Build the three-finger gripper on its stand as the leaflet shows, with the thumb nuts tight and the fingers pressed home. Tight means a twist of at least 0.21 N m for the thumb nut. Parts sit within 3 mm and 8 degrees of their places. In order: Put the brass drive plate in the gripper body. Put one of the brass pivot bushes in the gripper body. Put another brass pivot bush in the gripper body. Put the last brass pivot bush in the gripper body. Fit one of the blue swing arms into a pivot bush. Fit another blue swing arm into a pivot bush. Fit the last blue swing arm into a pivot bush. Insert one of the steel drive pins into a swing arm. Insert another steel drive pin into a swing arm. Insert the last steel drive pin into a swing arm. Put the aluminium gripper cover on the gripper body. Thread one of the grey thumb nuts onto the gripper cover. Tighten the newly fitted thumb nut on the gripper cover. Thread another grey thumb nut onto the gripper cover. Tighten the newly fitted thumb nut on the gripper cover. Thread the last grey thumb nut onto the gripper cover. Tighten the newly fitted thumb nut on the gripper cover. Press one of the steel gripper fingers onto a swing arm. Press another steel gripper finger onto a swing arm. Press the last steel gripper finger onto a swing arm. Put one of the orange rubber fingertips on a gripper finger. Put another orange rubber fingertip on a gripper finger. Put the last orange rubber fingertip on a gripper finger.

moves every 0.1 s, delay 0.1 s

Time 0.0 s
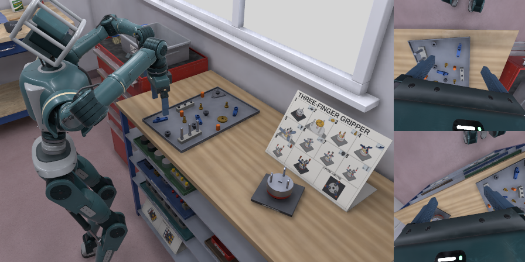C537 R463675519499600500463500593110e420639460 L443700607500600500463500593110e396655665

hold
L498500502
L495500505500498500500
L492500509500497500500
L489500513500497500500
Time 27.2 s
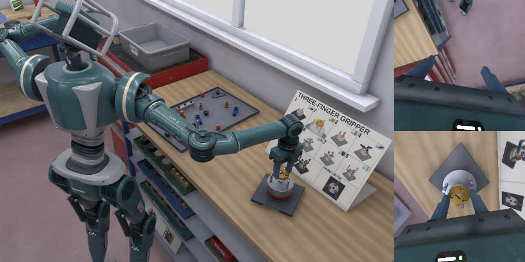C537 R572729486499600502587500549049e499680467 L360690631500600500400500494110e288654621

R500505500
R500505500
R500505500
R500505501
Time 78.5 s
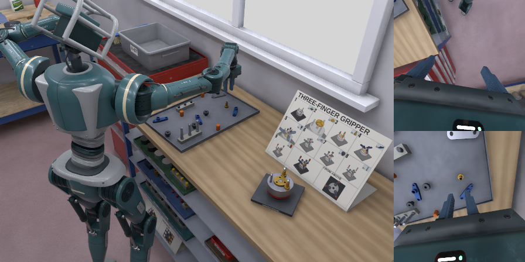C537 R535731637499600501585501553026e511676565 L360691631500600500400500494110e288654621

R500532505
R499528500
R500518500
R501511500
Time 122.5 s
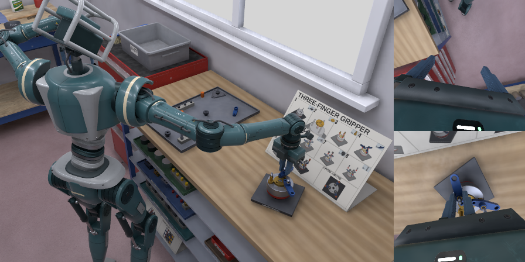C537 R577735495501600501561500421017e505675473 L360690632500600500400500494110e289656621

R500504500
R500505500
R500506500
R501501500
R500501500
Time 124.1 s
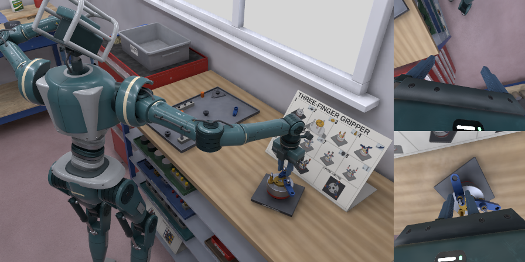C537 R576735495501600501561500421027e505674472 L360690632500600500400500494110e289656621

R500492500
R500486500
R500478500
R498471505
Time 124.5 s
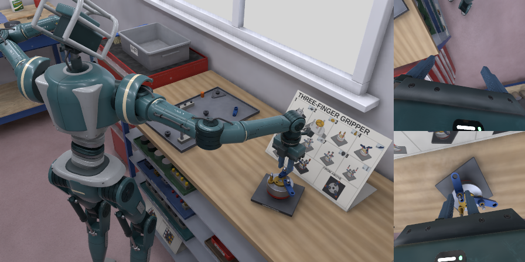C537 R576730495501600501561500421027e505672472 L360690632500600500400500494110e289655621

R495469512
R491476525500499500500
R487487537500497501500e503502504
R484496544500495501500
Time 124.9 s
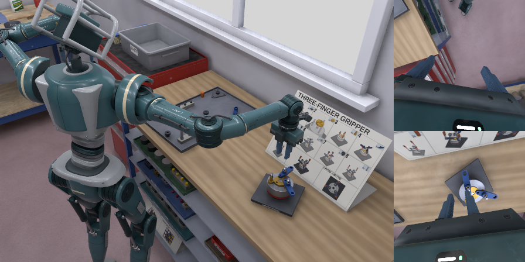C537 R573718503501600501562500422027e505670472 L360690631500600500400500494110e289655621

R484501547500494500503
R485504546500493500500
R486505545501493500500
R485504544501494501500
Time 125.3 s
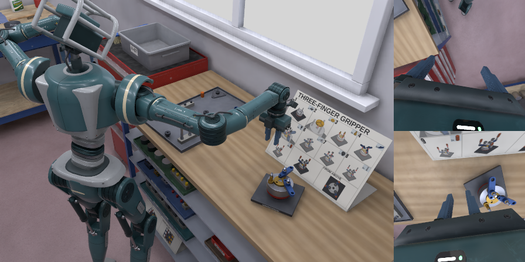C537 R567719523501600501570500428030e507670476 L360690632500600500400500494110e289655621

R484502544500494501500
R484501545500493500500
R485502544500493500500
R486503544500494500500
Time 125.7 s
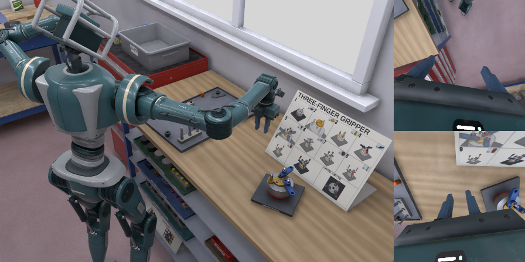C537 R561720541501600501576500435030e513671483 L360690632500600500400500494110e289655621

R486503545501494500500
R487502546501493500500
R488502546500493500500
R489503547500494500500
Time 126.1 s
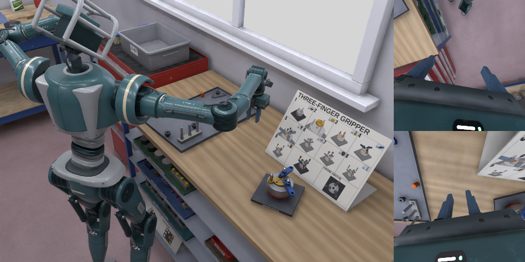C537 R554721564501600501583500444030e518672495 L360690632500600500400500494110e289655621

R490503547500494500500
R491503546500494500500e507500539
R491503547501494500500
R493503547501493500500
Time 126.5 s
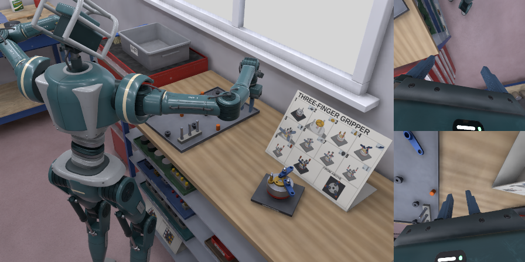C537 R550722585500600501588500452030e523673512 L360690632500600500400500494110e289654621

R494504547500493500500
R495502547500494500500e497499546
R496502547500494499500
R496503547501493499500
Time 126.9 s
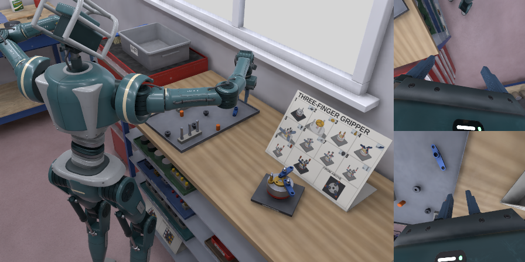C537 R548724606500600501592501461030e523674533 L360690632500600500400500494110e288655621

R495508546501493500500
R496516542500494500500
R497525536500495499500
R499533523
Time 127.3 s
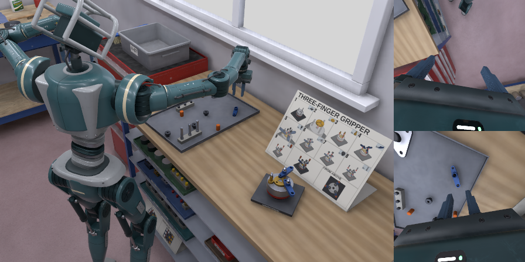C537 R546729625499600501595501470030e516675555 L360690632500600500400500494110e289655621

R501537511501499500500
R501534503
R500526501
R500517501
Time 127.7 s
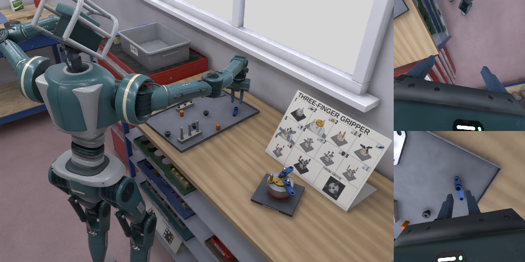C537 R546744630499600501596501472030e511681564 L361690632500600500400500494110e289655621

R501510500
R501505500
R500502500
hold
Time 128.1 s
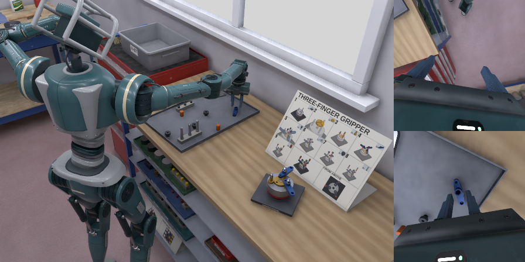C537 R546748630500600501596501472030e509683565 L360690632500600500400500494110e289655621

hold
R500501500
R500503502
R499506503
R499508503
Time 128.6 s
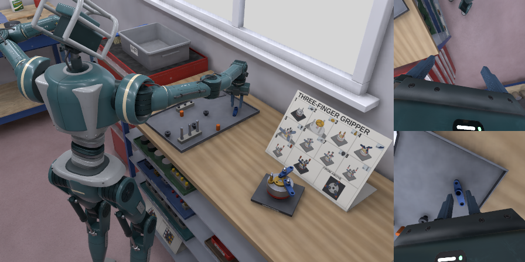C537 R546749631500600501596501472030e509684566 L360690632500600500400500494110e289655621

R500508502
R500508502
R500506501
R500504500
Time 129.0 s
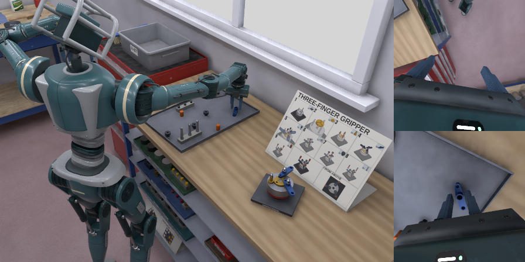C537 R546752632500600501596501472030e507686568 L360690632500600500400500494110e289655621

hold
hold
R500500500500500500470
hold
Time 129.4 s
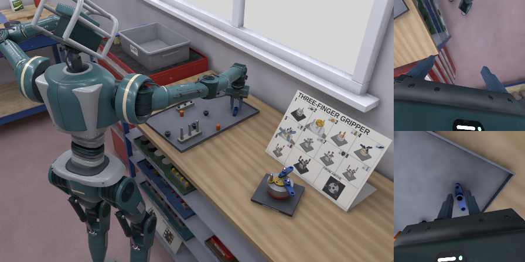C537 R546753632500600501596501472029e506686569 L360690632500600500400500494110e289655621

hold
hold
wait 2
R500496501
R500492501
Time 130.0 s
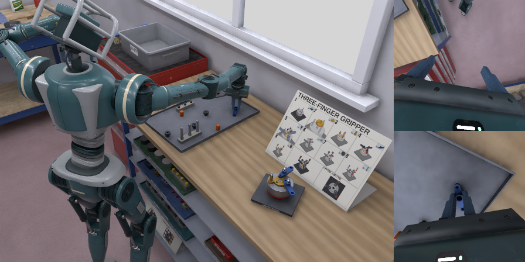C537 R546753632500600501596501472017e506686569 L360690632500600500400500494110e289655621

R500485500
R500478499
R501470499
R501464498
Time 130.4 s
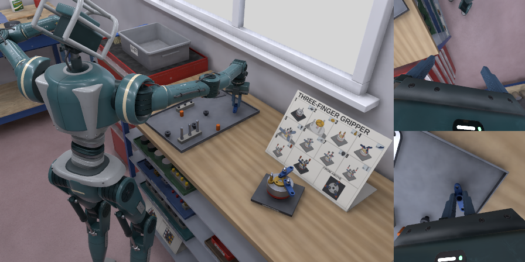C537 R546746632500600502596501472017e508683567 L360690632500600500400500494110e289655621

R501459495500503500500
R501458490500507500500
R502465478499511500500
R503475467499514500500
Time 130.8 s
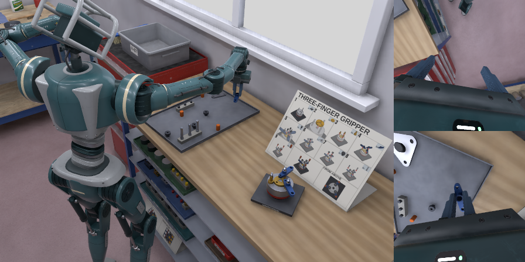C537 R546729629500600502594500467017e513675561 L360690632500600500400500494110e289655621

R503486458500516501500
R501493454500516501500
R500497452499516501500
R501497453499516500500
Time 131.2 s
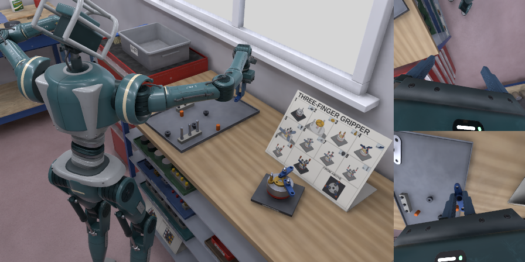C537 R547721612501600502584500446017e521673541 L360690632500600500400500494110e289655621

R503497454500516500500
R504498454500516501500
R504497454499517501500
R503497454499516501500
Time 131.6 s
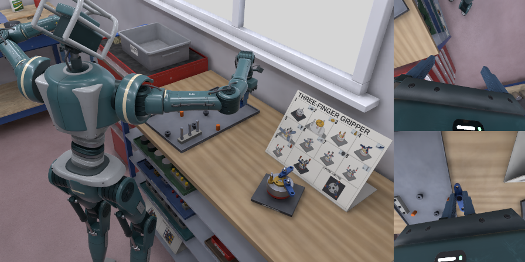C537 R548720591501600501568500427017e523673520 L360690632500600500400500494110e289655621

R504497453500516500500
R505497452500516500500
R506496453499516500500
R506497454499516501500e488500464
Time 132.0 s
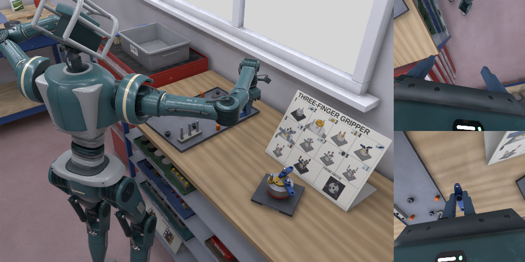C537 R549719573501600501550500414017e520672501 L360690632500600500400500494110e289655621

R506497454500516501500
R507497454500516500500
R507497455499516500500e484501470
R507498455499516500500
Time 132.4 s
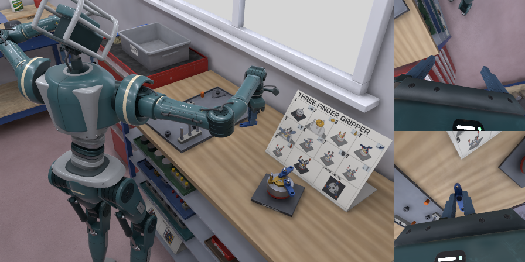C537 R552717549501600500524500403017e514671485 L360690632500600500400500494110e289655621

R508498455500516500500
R508497455500515500500e483501476
R508498455499516500500
R508499455499516500500
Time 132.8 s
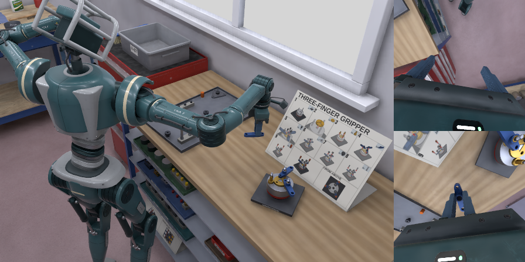C537 R555716529501600500500500400017e506671473 L360690632500600500400500494110e289656621

R508498455500516500500e484501482
R509498455500516500500
R510498455499514500500
R509498455499512500500
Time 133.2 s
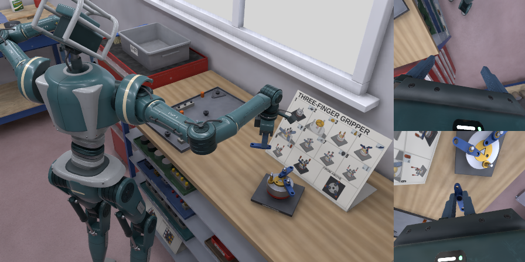C537 R559715509501600500475500403017e498671466 L360690632500600500400500494110e289655621

R507502459500507499500e489502490
R506507465
R504514478500500500500
R502519489
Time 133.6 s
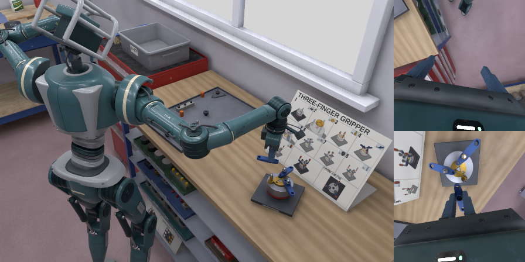C537 R562716491501600499464500407017e493672461 L360690631500600500400500494110e289655621

R501516496
R500509499
R500504500
hold
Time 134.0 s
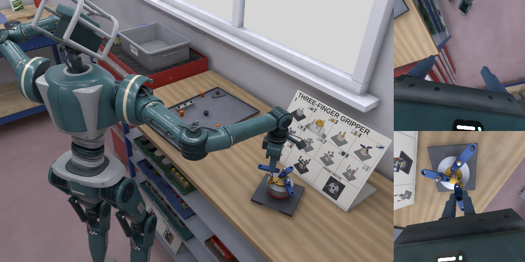C537 R563723488501600499464499407017e493672461 L360690632500600500400500494110e289655621

hold
hold
R500500500500501500500
R501499498
R501499497500501500500
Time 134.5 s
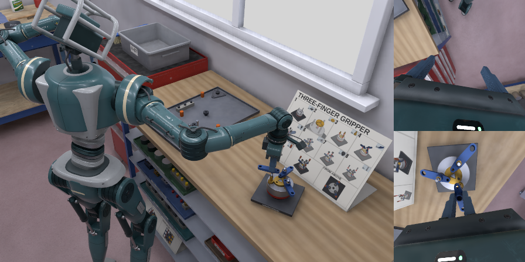C537 R563723488501600499464500407017e493672461 L360690632500600500400500494110e289655621

R501500498500501500500
R501502498
R501504499500501500500
R501505500
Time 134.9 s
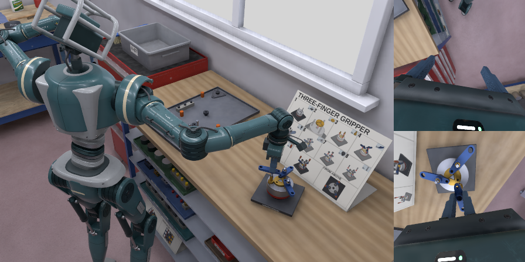C537 R563723487501600499463500407017e493672461 L360690632500600500400500494110e289655621

R500505500e500505500
R500505500
R500505500
R500505500
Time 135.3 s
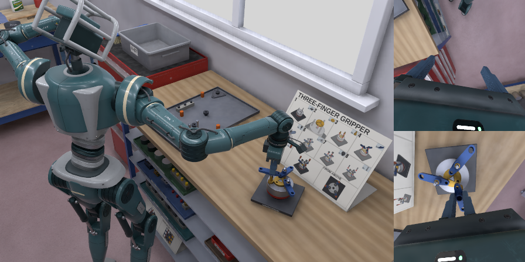C537 R563726487501600499462500408017e493674461 L360690632500600500400500494110e289656621

R500506500
R500505500
R500503500
R500502500
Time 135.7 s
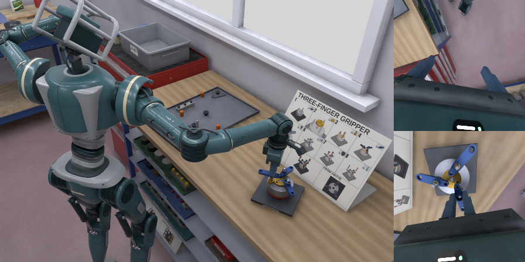C537 R563728487501600499462500408017e493674461 L360690632500600500400500494110e289656621

R500502500
hold
R500501500
R500502500
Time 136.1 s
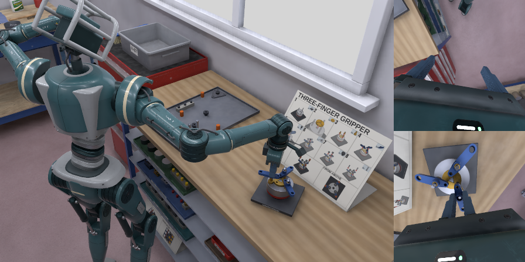C537 R563729487501600499462500408017e493674461 L360690632500600500400500494110e289656621

hold
R501503500
R501504500
R501505500
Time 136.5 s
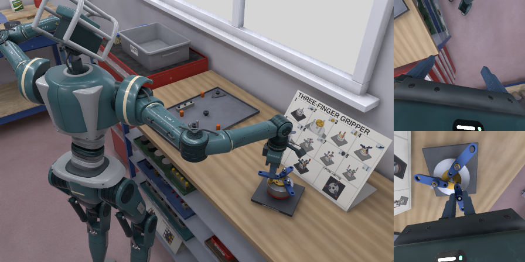C537 R563730486501600499462499408017e493674461 L360690632500600500400500494110e289656621

R501506500
R501506500
R501506500
R501507500
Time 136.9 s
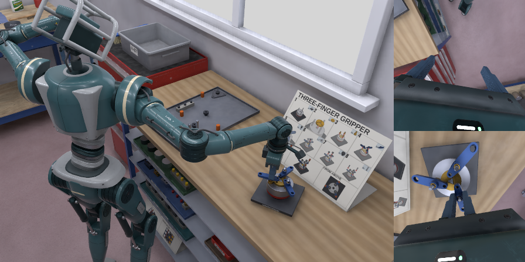C537 R563732486501600499462499408017e493675461 L360690632500600500400500494110e289656621

R500506500
R500506500
R500504500
R500504500
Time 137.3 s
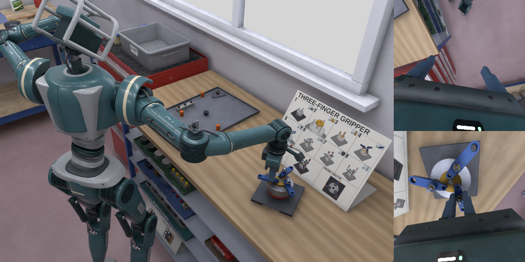C537 R563734487501600499462500408017e493675461 L360690632500600500400500494110e289656621

R500505500
R500506500
R501501500
hold
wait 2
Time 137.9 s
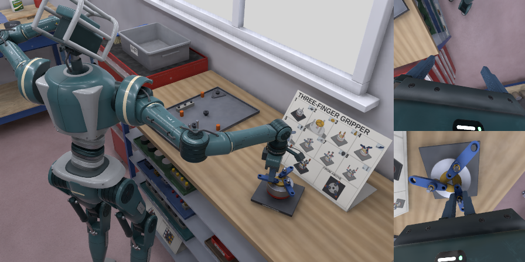C537 R563734487501600499462500408017e493675461 L360690632500600500400500494110e289656621

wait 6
R500500500500500500515
R500500500500500500509
hold
R500500500
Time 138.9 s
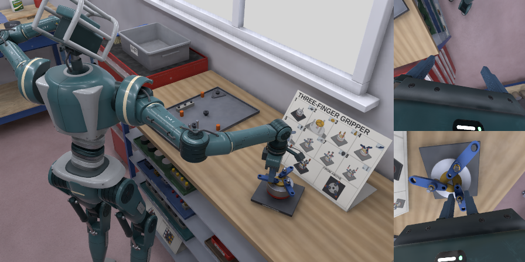C537 R563734487501600499462500408026e493675461 L360690632500600500400500494110e289656621

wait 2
R500497500
R500493500
R500486499
R500478500
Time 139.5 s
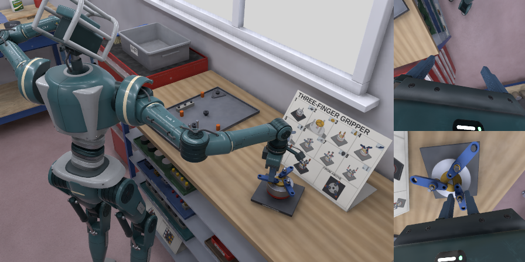C537 R563733487501600499462500408026e493674461 L360690632500600500400500494110e289656621

R497471506
R493469514e500495500
R488478526
R484489537
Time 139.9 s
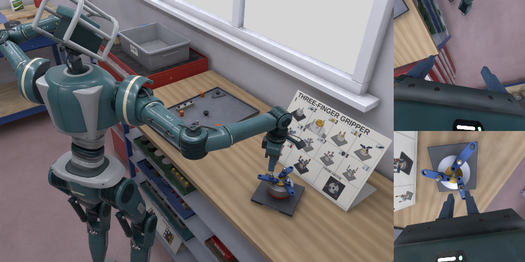C537 R562721489501600499462500408026e493672461 L360690632500600500400500494110e289656621

R483496543500499500500
R483500545500498500500e509502508
R483502545 Le500500500
R482502544500499501496e513503511
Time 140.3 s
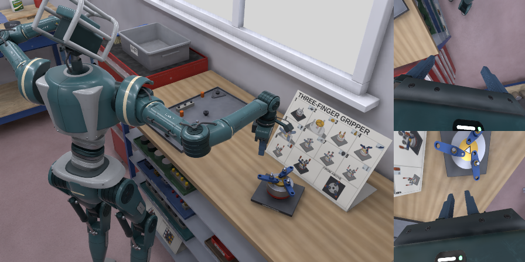C537 R555718508502600499463500407026e495671463 L360690632500600500400500494110e289657621

R482502544500498500500
R482502545500498500500
R482501545
R482502545501499501500
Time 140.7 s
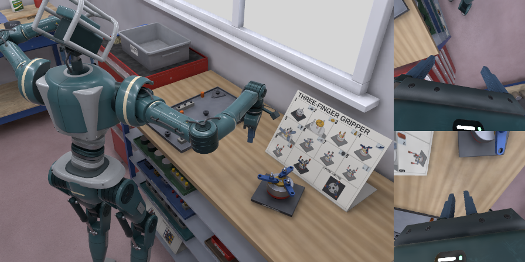C537 R547719527502600498465499406022e501671469 L360690632500600500400500494110e289656621

R481501544501498500500
R480500544500498500500
R481501544
R481502544500499500500
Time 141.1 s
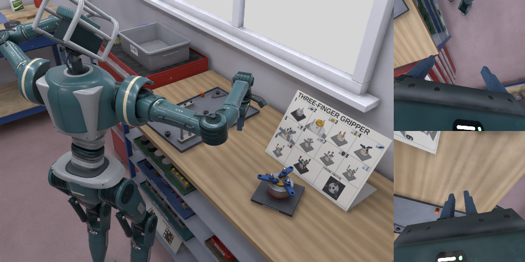C537 R539719547501600499467499406022e510671479 L360690632500600500400500494110e289656621

R481502543501498500500
R480501543
R480501544500499500500
R480502544500498500500
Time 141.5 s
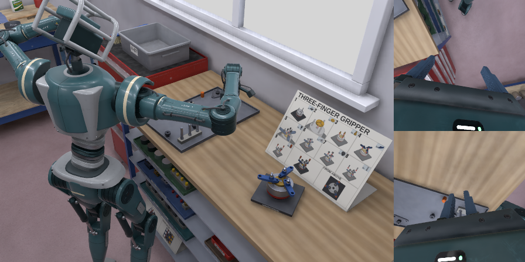C537 R530720567501600499469500405022e518673493 L360690632500600500400500494110e289656621

R480503543e510501541
R479503543501499500500
R478502543501498500500
R477502543e502501544
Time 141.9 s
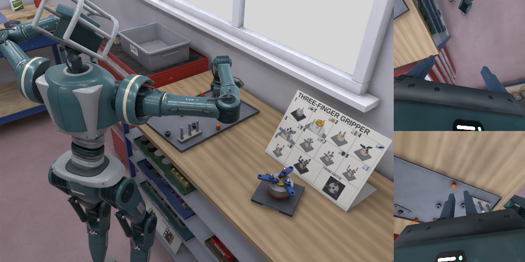C537 R521721587501600499471499404022e522674512 L360690632500600500400500494110e289655621

R478503543500499500500 Le501502500
R478505541500499500500e497501544
R476505541500498500500
R475503542
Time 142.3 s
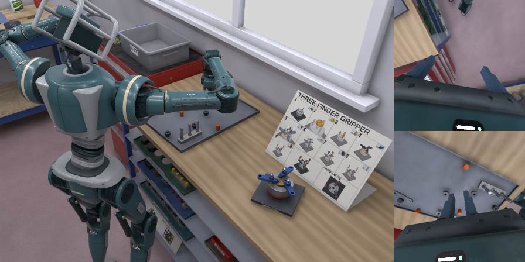C537 R512723606501600498473499404022e523676532 L360690632500600500400500494110e289656621

R474505540500499500500
R475504541501499500500
R476504541501498500500
R476505540
